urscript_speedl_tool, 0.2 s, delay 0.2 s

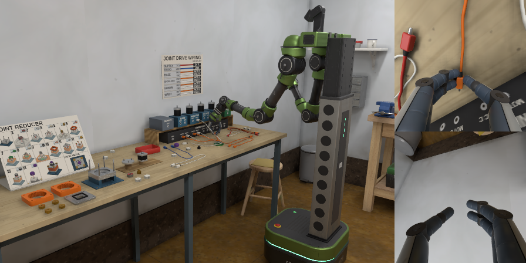R 697 351 2874, -27 59 76, -85 23 -48, 23, tips 0 -20 145, 12 20 146, -12 20 146. L 130 606 2469, 0 100 5, -100 0 -7, 8, tips 0 13 145, 12 -10 146, -12 -13 146. Base. Camera 1443, 0 24 97, 100 0 0

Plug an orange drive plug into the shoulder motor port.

speedl(in_tool([0.000, 0.000, 0.000, 0.00, 0.00, 0.00]), a=5) # right
rq_move(208) # right
set_thumb([0.000, 0.000, 0.000]) # right
set_index([0.000, 0.000, 0.000]) # right
set_middle([0.000, 0.000, 0.000]) # right
speedl(in_tool([-0.004, -0.003, -0.050, 0.00, 0.00, 0.00]), a=5) # left
rq_move(255) # left
set_thumb([0.000, -0.017, -0.006]) # left
set_index([0.000, 0.018, -0.005]) # left
set_middle([0.000, 0.012, -0.006]) # left
set_base([0.000, 0.000, 0.00])
